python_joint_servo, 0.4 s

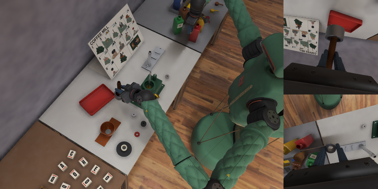R joints 116 68 -84 130 -62 106 -91, 509 -302 242, 0 0 -100, 38 93 0, 34. L joints 111 57 -100 110 74 -39 34, 868 202 233, 73 -46 -50, 54 84 0, 21. Torso joints 482. Camera 691 897 1384, 4 -51 -86, -99 -15 4
right.servo_j([2.029, 1.178, -1.466, 2.274, -1.088, 1.843, -1.584])
right.gripper.move(0.034)
left.servo_j([1.945, 0.989, -1.747, 1.925, 1.291, -0.673, 0.596])
left.gripper.move(0.021)
torso.move(0.482)

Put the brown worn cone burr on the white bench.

right.servo_j([2.029, 1.178, -1.466, 2.275, -1.089, 1.844, -1.584])
right.gripper.move(0.000)
left.servo_j([1.869, 0.980, -1.758, 1.974, 0.988, -0.734, 0.908])
left.gripper.move(0.000)
torso.move(0.483)
